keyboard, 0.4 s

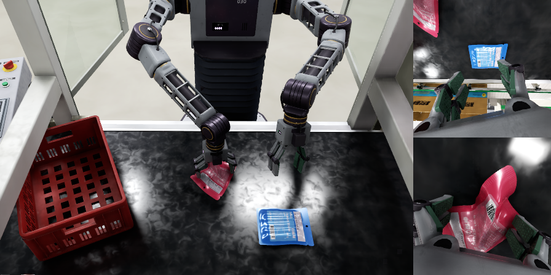R 26 1096 833, 0 100 0, 99 0 16, 112. L 236 879 682, -6 93 -35, 96 14 22, 72. Camera 1879, 0 74 67, 100 0 0

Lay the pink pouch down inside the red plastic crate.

R> r9 w1 x10
